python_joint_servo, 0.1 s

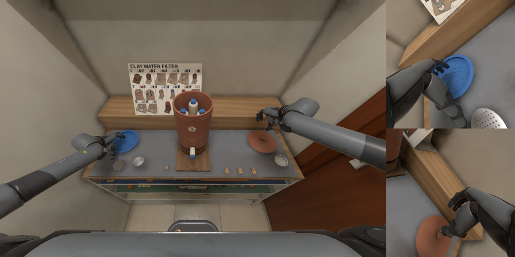R joints 25 85 -44 110 56 -39 28, 586 -375 217, 5 -10 -99, 96 27 2, 52, tips 17 12 124, 27 81 125, 6 81 124, -13 41 66. L joints 7 70 -38 93 45 -29 34, 537 451 61, -2 -1 -100, -100 1 2, 96, tips 17 27 114, 31 -119 116, 6 -120 117, -19 -120 113. Torso joints 774. Base. Head 0 50. Camera 127 0 725, 64 0 -77, 0 -100 0
right.servo_j([0.442, 1.476, -0.766, 1.923, 0.975, -0.686, 0.494])
right.gripper.move(0.052)
right.move_thumb(0.017, 0.012, 0.124)
right.move_index(0.027, 0.081, 0.125)
right.move_middle(0.006, 0.081, 0.124)
right.move_ring(-0.013, 0.041, 0.066)
left.servo_j([0.125, 1.229, -0.667, 1.621, 0.779, -0.511, 0.601])
left.gripper.move(0.096)
left.move_thumb(0.017, 0.027, 0.114)
left.move_index(0.031, -0.119, 0.116)
left.move_middle(0.006, -0.120, 0.117)
left.move_ring(-0.019, -0.120, 0.113)
torso.move(0.774)
base.move(0.000, 0.000, 0.000)
head.move(0.000, 0.873)

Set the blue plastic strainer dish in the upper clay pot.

right.move_thumb(0.017, 0.013, 0.124)
left.servo_j([0.170, 1.197, -0.684, 1.575, 0.792, -0.515, 0.575])
left.move_thumb(0.016, 0.023, 0.116)
left.move_index(0.031, -0.117, 0.116)
left.move_middle(0.006, -0.119, 0.116)
left.move_ring(-0.019, -0.115, 0.116)
head.move(0.003, 0.872)
